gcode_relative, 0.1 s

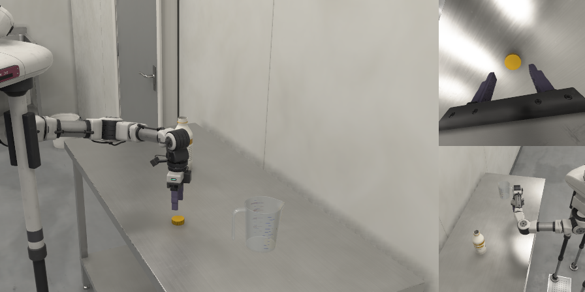R 365 -551 82, 0 0 -100, 99 16 0, 66. Camera -1137 -1161 899, 89 28 -35, 31 -95 3

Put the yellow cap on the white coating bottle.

G91 G1 X-0.3 Y-0.3 Z-1.5
